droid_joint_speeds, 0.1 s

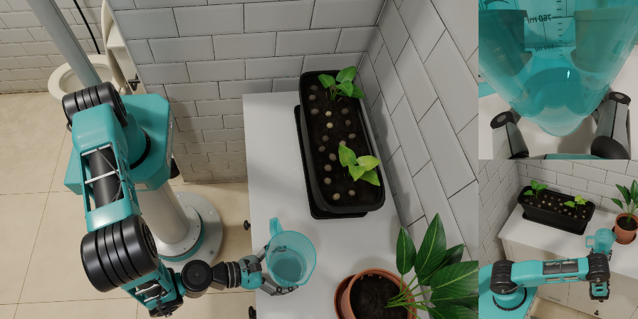R joints 69 74 105 -75 -14 4, 458 -344 43, 96 11 -26, 11 -99 0, 77, tips 0 -47 122, 19 46 123, 0 45 123, -19 45 123. Camera 361 -487 861, -1 49 -87, 100 -4 -3

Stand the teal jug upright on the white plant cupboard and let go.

[0.02, 0.06, -0.05, 0.00, 0.02, -0.02, 0.41, 0.000, 0.000, 0.000, 0.000, 0.000, 0.000, 0.000, 0.000, 0.000, 0.000, 0.000, 0.000]
